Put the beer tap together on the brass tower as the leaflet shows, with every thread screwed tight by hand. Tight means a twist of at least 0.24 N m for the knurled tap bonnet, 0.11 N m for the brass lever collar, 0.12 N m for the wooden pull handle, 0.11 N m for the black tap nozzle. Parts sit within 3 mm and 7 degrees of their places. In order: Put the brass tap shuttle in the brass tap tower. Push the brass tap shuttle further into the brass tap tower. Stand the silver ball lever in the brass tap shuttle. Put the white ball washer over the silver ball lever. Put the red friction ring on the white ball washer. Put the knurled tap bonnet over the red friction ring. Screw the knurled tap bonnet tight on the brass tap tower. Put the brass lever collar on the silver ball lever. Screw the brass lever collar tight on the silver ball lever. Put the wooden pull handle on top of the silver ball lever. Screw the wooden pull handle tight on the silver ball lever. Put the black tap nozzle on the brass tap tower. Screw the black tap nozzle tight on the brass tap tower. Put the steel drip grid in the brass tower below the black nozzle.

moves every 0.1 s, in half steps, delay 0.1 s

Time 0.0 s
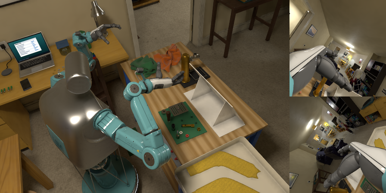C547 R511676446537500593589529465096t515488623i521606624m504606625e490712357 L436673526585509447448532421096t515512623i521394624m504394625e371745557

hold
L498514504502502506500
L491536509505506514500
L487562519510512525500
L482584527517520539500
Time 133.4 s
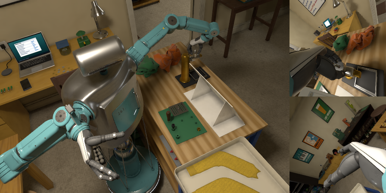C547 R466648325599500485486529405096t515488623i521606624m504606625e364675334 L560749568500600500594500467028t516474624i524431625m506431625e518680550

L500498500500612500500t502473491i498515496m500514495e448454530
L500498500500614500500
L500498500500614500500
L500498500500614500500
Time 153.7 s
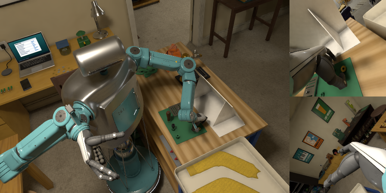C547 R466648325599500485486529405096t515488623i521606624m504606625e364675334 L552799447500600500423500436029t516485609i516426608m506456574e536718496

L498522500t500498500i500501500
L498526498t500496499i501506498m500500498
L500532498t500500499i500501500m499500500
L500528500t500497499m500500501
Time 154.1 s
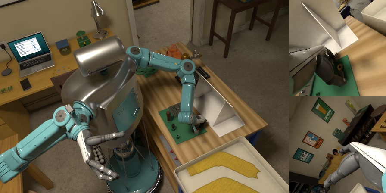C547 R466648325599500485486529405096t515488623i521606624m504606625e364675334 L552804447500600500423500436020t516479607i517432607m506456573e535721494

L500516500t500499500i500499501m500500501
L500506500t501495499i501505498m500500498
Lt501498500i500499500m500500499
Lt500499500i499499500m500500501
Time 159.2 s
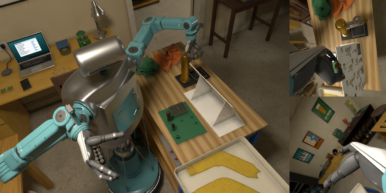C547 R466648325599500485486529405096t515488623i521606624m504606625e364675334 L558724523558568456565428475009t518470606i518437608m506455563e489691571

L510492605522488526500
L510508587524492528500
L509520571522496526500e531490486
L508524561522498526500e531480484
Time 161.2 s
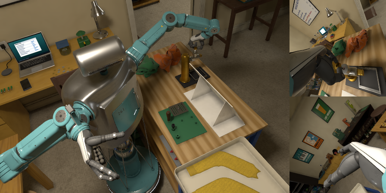C547 R466648325599500485486529405096t515488623i521606624m504606625e364675334 L561742567498600498590501457009t518470606i518437608m506455563e516677551

hold
hold
hold
L500500500494500504500
L500502500489500507500
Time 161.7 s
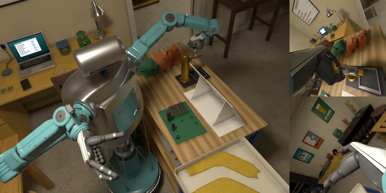C547 R466648325599500485486529405096t515488623i521606624m504606625e364675334 L560742567498600498590501457009t518470606i518437608m506455563e516677551

L500502500487500507500e515500485
L500502500490502505500
Lt500498499i501506497
L500504500e505494492
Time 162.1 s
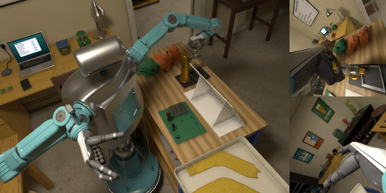C547 R466648325599500485486529405096t515488623i521606624m504606625e364675334 L560743567493599490590502457009t518470606i518437608m506455563e518677549

L500508500e509490489
L500512500
L500520500
L500526502
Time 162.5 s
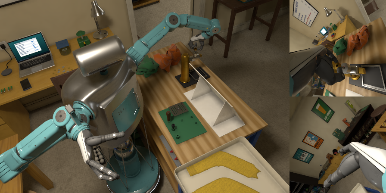C547 R466648325599500485486529405096t515488623i521606624m504606625e364675334 L560744567493599489590502456009t518470607i518438608m506455563e519676547

L500522502
L500510500
L500504498
hold
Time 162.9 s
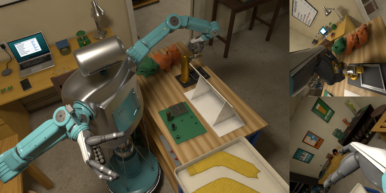C547 R466648325599500485486529405096t515488623i521606624m504606625e364675334 L560748567493599489590502456009t518470607i518438608m506455563e520678547

hold
L502502500500518502500t500495498i501507496
L500502500500542502500i501508496
L500502500500572500500
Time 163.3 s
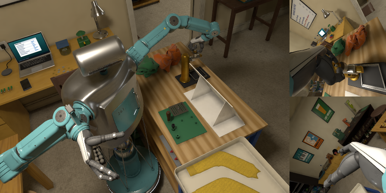C547 R466648325599500485486529405096t515488623i521606624m504606625e364675334 L560748567491599490586502449009t518470606i518437608m506455563e520677547

L500502500500598500500
L502502500500610500500
L502502500500612500500e447442518
L500502500498610500500
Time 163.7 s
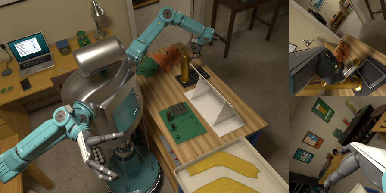C547 R466648324599500485486529405096t515488623i521606624m504606625e364675334 L560748568487599498532502405009t517470607i518437608m506455563e511669552

L500502500498610502500
L500502500500610502500
L500502500500610500500
L500502500498610500500
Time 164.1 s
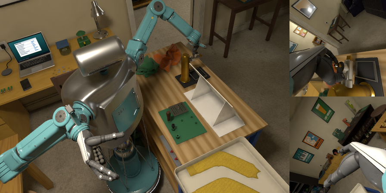C547 R466648324599500485486529405096t515488623i521606624m504606625e364675334 L560748568489599508452502412009t517470607i518438607m506455563e499657554

L502502500498610500500
L502502500500610500500
L502502500500610500500
L502502502500610500500
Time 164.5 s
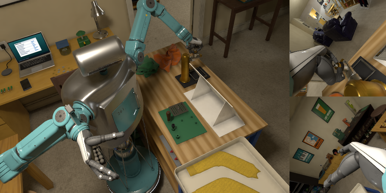C547 R466648325599500485486529405096t515488623i521606624m504606625e364675334 L560748568498599513403502475009t517470607i518438607m506455563e487651556

L504500502500610500500
L502502500500610500500
L502502502500610500500e556538500
L502502502500610502500e577548490
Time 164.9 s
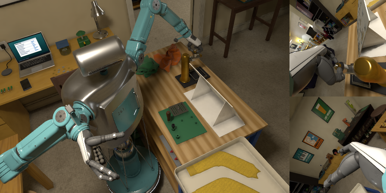C547 R466648325599500485486529405096t515488623i521606624m504606625e364675334 L561748568508599511415501553009t518470607i518438607m506455563e492651553

L502502502500610502500e590560480
L504502500500608500500e583572484
L504502500498602500500e571580485
L502502502498580500500e553570490
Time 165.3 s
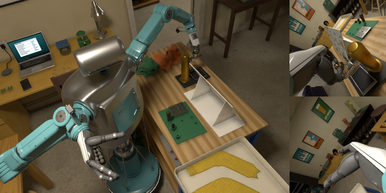C547 R466648325599500485486529405096t515488623i521606624m504606625e364675334 L561748567513599502480501598009t518470607i518438607m506455563e508662551

L502502502500552500500
L502502500500526500500
hold
Lt499496498i501506497
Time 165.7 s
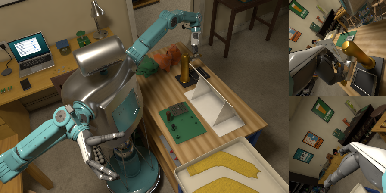C547 R466648325599500485486529405096t515488623i521606624m504606625e364675334 L560748567512599497514502599009t518470607i518438608m506455563e516672549

Lt500497498i501505497
Lt500496498i501506497
Lt500497498
Li501505498e493502508
Le485502515
Lt499496498i501506497e480504521
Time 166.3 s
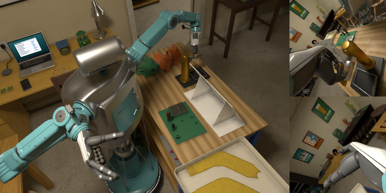C547 R466648325599500485486529405096t515488623i521606624m504606625e364675334 L560749567512599497513501599009t518470607i518438607m506455563e515673550

Li501505498
Lt500499499i500502499
Lt500501500i500499500
L502500500500494500500t500502500
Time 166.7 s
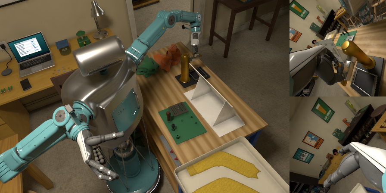C547 R466648325599500485486529405096t515488623i521606624m504606625e364675334 L560749567512599497513502599009t518470607i518438607m506455563e513673553

L502500500500488500500t500503500i500498500
L502498500500472500500t500503501i500497500
L500496500500452504500t499505501i499494500m500500501
L498492500500428506500t499504500i499494500m500501505
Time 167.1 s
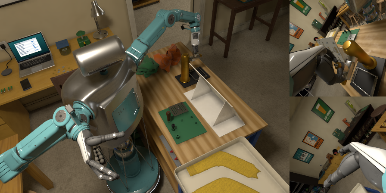C547 R466648325599500485486529405096t515488623i521606624m504606625e364675334 L561749567512599498503501600013t518473607i518435607m506455563e512671552

L498492500499406508500m500502507
L498490500497396508500m500502508
L498490500495394508500m500500506
L500490500496394506500m500500504
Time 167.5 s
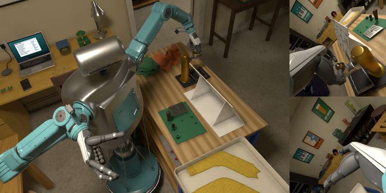C547 R466648325599500485486529405096t515488623i521606624m504606625e364675334 L560747567506600503443501582018t517477607i517430607m506457569e506657549

L500490500496396506500
L500492500494398504500m500500502
L500494500496400502500m500500501e474462476
L498498500498424500500
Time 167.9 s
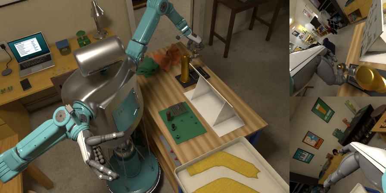C547 R466648325599500485486529405096t515488623i521606624m504606625e364675334 L560745567500600501402500518019t517477607i517429607m506457574e501645542

L498500500500452500500
L498502500500468502500e446508548
L500502500500470502500e435524565
L502498500502470500500e448528554
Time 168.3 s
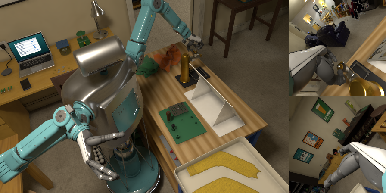C547 R466648324599500485486529405096t515488623i521606624m504606625e364675334 L560745567499600500403499475019t517477607i517429607m506457574e492643546

L502498500502470498500
L502500500502460500500e489516519
L502500500502434500500
L502500500502410500500
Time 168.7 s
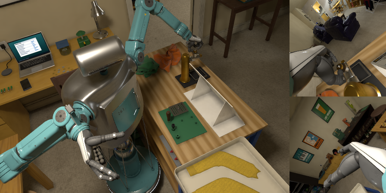C547 R466648325599500485486529405096t515488623i521606624m504606625e364675334 L560745567500600500412500452019t517477607i517429607m506457574e485648554

L502500500500402500500e556508480
L500500500500400500500
L500500500502400500500
L500500500502400502500
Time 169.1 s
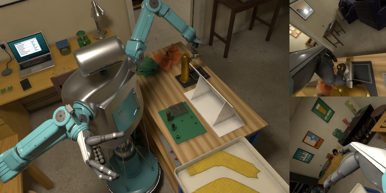C547 R466648325599500485486529405096t515488623i521606624m504606625e364675334 L560745567500600500463500407019t517477607i517429607m506457574e494651552

L500502502500400502500
L502502500500400500500
L502500500502400500500
L500500502502400502500e556548480
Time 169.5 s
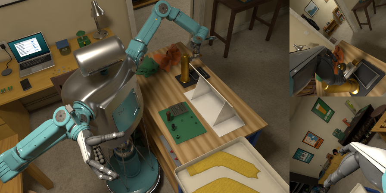C547 R466648325599500485486529405096t515488623i521606624m504606625e364675334 L561745567500600500535500406019t517477607i517429607m506457574e507659550

L500500502500400502500
L500500502500398500500
L500502502500396500500
L500500502502396500500
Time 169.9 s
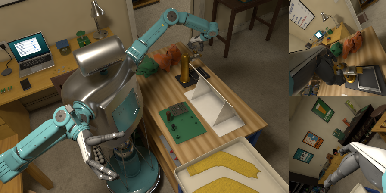C547 R466648325599500485486529405096t515488623i521606624m504606625e364675334 L560745567499600500590500456019t517477607i517429607m506457574e518670546

L500500502502396500500
L502500502500396498500
L500500502500394498500
L500500502500400500500
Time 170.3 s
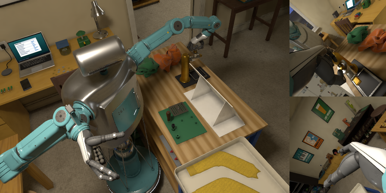C547 R466648325599500485486529405096t515488623i521606624m504606625e364675334 L561745567500600500595500531019t517477607i517429607m506457574e524683544

L500500502500414500500
Re500502500 L500500502500426500500e469482536
L498500500500436500500
L498500502500448500500
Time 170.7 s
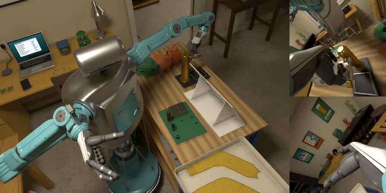C547 R466648325599500485486529405096t515488623i521606624m504606625e364675334 L561745568500600500556500583019t517477607i517429607m506457574e521688549

L500502500500462500500
L500500500500480500500
hold
L500500500
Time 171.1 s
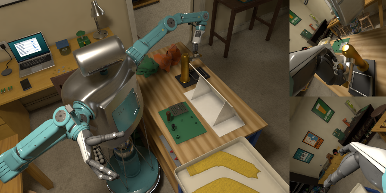C547 R466648325599500485486529405096t515488623i521606624m504606625e364675334 L560745568499600500530500595019t517477607i517429607m506457574e514684555

hold
hold
Lt500501502i500498504m500500502
Lt501507510i500490513m499498516
Lt503519517i502477517m499483537
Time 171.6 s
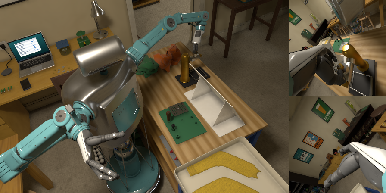C547 R466648325599500485486529405096t515488623i521606624m504606625e364675334 L560745568499600500530500595019t517477607i517429608m506457574e514684555

Lt499529515i506470512m500452547
Lt499527507i507477504m501442534
Lt498518500i502488499m501453514
Lt498508498i502497499m501478501
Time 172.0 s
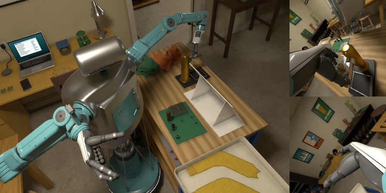C547 R466648325599500485486529405096t515488623i521606624m504606625e364675334 L560745568499600500530500595082t517504625i521397625m506418624e514684555

Lm500492500
Lm500497500
Lt499495501i501504501m500502500
Lt500489501i501511501m500509500
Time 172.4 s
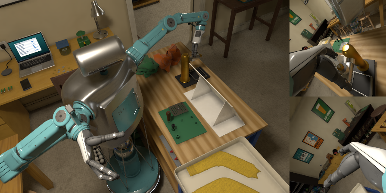C547 R466648325599500485486529405096t515488623i521606624m504606625e364675334 L560745568499600500530500595096t515512623i523395624m506394626e514684555

Lt500487501i500515501m500512500
L500500500500502500500t500487500i500512500m500512500
Lt500488500i500511500m500512500
L500500500500502500500t500488500i500512500m500512500
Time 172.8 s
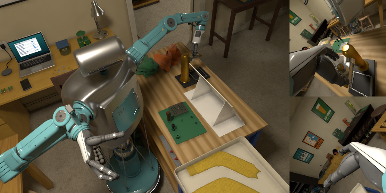C547 R466648325599500485486529405096t515488623i521606624m504606625e364675334 L560745568499600500531500595073t515497624i524410625m506408625e514684555

Lt500486500i500512500m500512500
L500500500500502500500t500488500i500512500m500512500
Lt500490500i500510500m500512500
Lt500498500i500505500m500505500
